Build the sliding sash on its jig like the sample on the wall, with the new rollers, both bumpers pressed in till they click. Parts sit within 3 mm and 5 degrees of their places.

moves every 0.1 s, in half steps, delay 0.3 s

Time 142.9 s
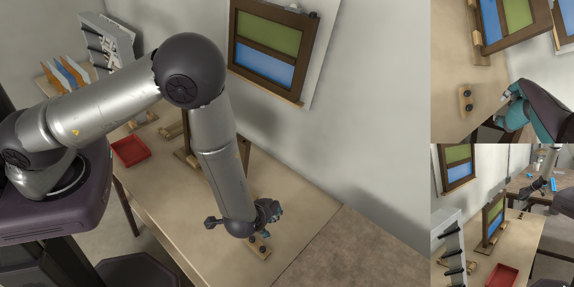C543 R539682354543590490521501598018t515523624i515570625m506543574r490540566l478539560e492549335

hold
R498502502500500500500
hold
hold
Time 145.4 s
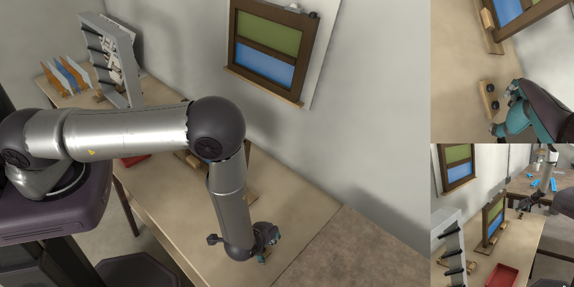C543 R539706352537592488530500595037t516506623i517573608m506543574r490540566l478539560e499570333

Rt500502500i500496499m500500499r500500499l500500499
Rt500501500i500499500m500501500r500500501l501500500
Rt500501499m500500501r500500501
Rt501505498i501497499m500500499r500500499l500501499
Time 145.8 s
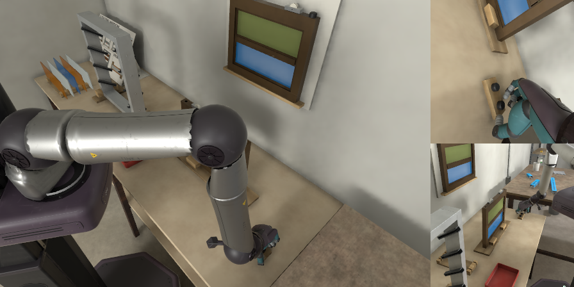C543 R539709352537592488530500595022t516520607i517571608m506543574r490540566l478539560e500573333

Rt501503499i500501500m500499500r500500499l500501500
Rm500500501
Rm500500501r500500501l500500501
hold
hold
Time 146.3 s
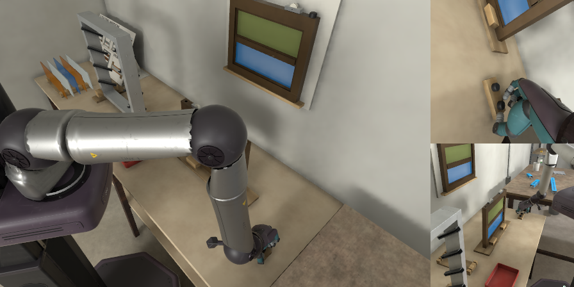C543 R539709352537592488530500595017t517524606i517568607m506543573r490540565l479539559e500573333

Rt500505500i500495500
hold
Ri501495500
Ri501495500
Ri501495500
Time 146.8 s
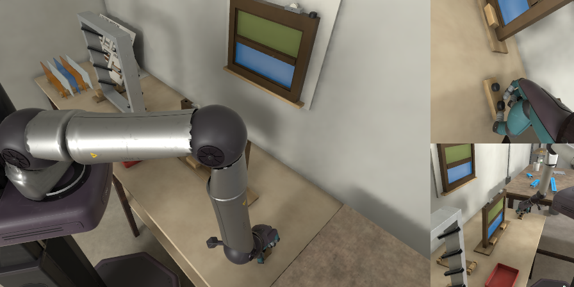C543 R539709352537592488530500595014t517526606i517568608m506543575r490540566l478539560e500573333

Rt500502500i500495500
Rt500503500i500495500
Rt500501499i500498499
Rt501505498i501495497m500500498r500500498l501500498
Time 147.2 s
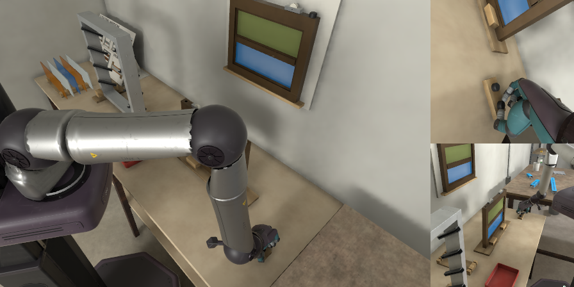C543 R539709352537592488530500595008t517529606i518562608m506543574r490540566l478539560e500573333

Rt502509496i502491495m500500497r500500497
Rt501510496i502491495m500500497r500500497l501500497
Rt501511495i502488494m500500497r500500497
Rm500500497r500500497l500500498
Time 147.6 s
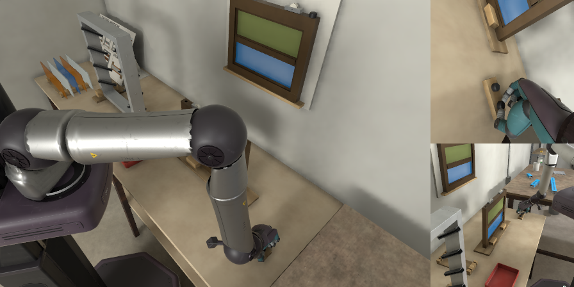C543 R539709352537592488530500595006t517531606i518560608m506543573r490540565l479539559e500573333

Rm500500497r500500497l500500498
Rm500500497r500500497l500500498
hold
R498498502t501510495m500500497r500501497l500501498
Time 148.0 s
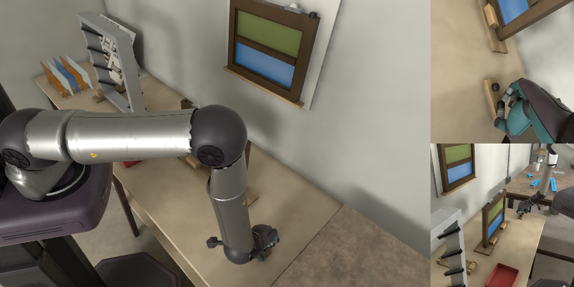C543 R539709352537592488530500595005t517532606i518561608m506543569r490540561l479540556e500573333

R498494502
R500486500m500500497l500501498
R500478500
R500468500m500501498r500501499l500501498e492472490
R498462500e490466490
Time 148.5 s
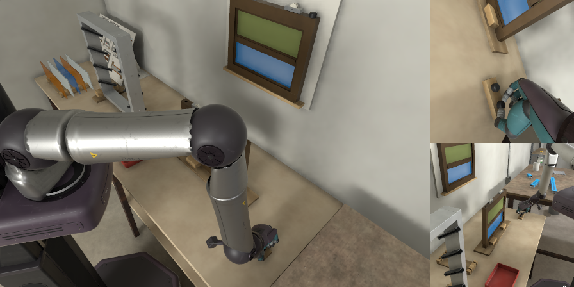C543 R539709352537592488530500595005t517532606i518561608m506543565r490541558l478540553e500573333

R498466500e492470496
R498478500m500501500r499501499
hold
hold
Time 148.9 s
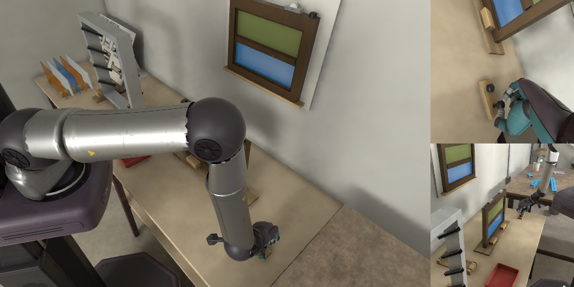C543 R539704352537592488530500595005t517532606i518561608m506544563r490541557l478542551e499569332

hold
R498476500500498500500
R498450502500496500500
R498414506500492500500
R496390512500488498500
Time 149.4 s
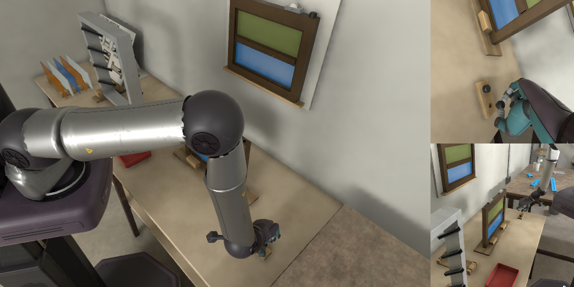C543 R539701352537592488530500595006t517532606i518561608m506545563r490542556l478542551e498566332

R493374518500486498500
R489372526500484500500
R487374536500484500500
R486378543500484500500
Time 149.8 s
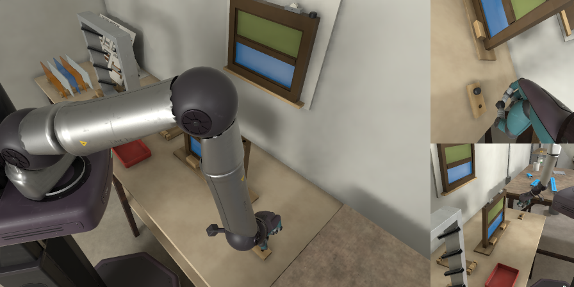C543 R539689353538592490526500597006t517532606i518561608m506545563r490542556l478542551e494555333

R484382553500484500500
R480386563500484500500
R475394573500484500500
R475402581500484500500
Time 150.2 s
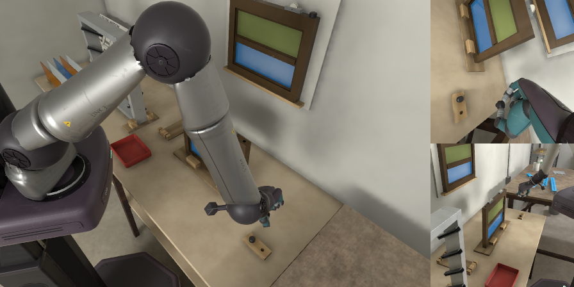C543 R537667359539592493517500599006t517532606i518561608m506545563r490542556l478542551e484536338

R472412591500484500500
R470422599500482500500
R468434607502482500500
R466448613502484500500
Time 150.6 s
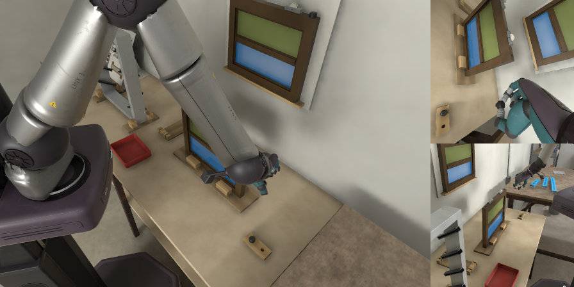C543 R534650369540592496508500600006t518532606i518561608m506545563r490542556l478542551e472522346

R465470615500488500500
R468492609500492498500
R475512581
R484524547502498500500
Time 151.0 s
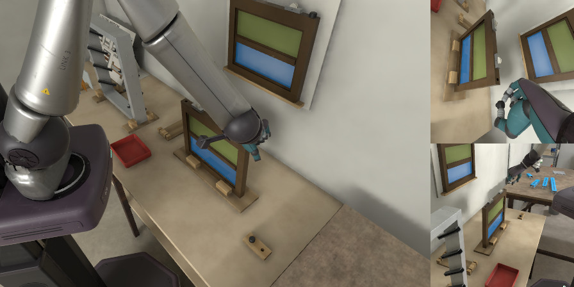C543 R529635390540591501496500600006t518532606i518561608m506545563r490542556l478542551e462515353

R491520520
Rt500510495i503487493r500501500
hold
hold
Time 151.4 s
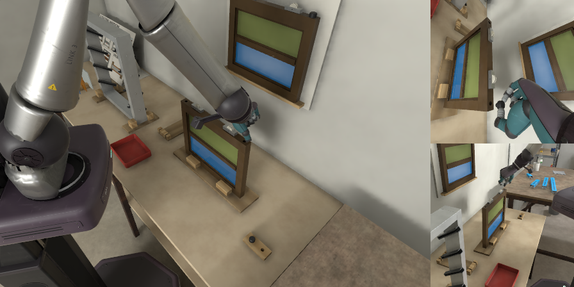C543 R524636406541591503493500600006t518532606i518561608m506545563r490542556l478542551e462515358

hold
hold
hold
R498498496
